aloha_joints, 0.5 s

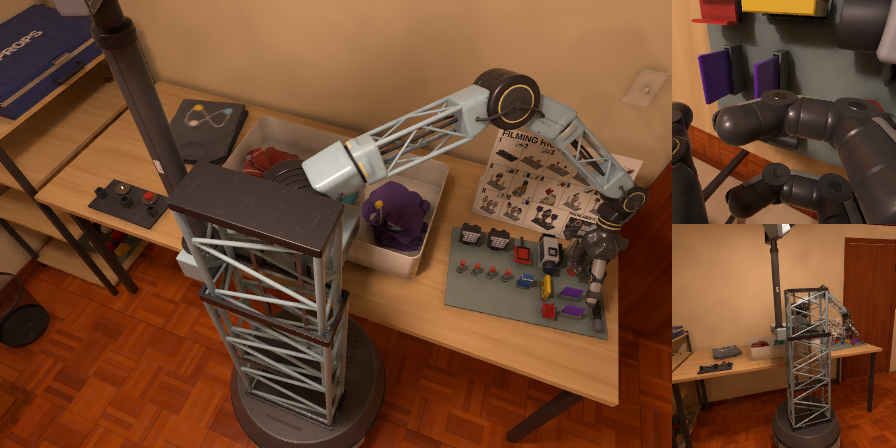R joints 48 68 -26 68 4 56 -70, 353 -749 78, -38 -5 -92, 92 11 -38, 152, tips 0 -93 175, 30 -25 119, 0 90 179, -30 -25 119. Torso joints 580. Base. Camera -507 -310 1181, 57 22 -79, 36 -93 0
[0.830, 1.179, -0.460, 1.191, 0.071, 0.972, -1.220, 1.00, 0.000, -0.093, 0.175, 0.030, -0.025, 0.119, 0.000, 0.090, 0.179, -0.030, -0.025, 0.119, 0.580, 0.000, 0.000, 0.000]

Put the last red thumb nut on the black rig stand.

[0.851, 1.177, -0.462, 1.202, 0.063, 0.959, -1.238, 1.00, 0.000, -0.093, 0.175, 0.030, -0.025, 0.119, 0.000, 0.092, 0.177, -0.030, -0.025, 0.119, 0.580, 0.000, 0.000, 0.000]
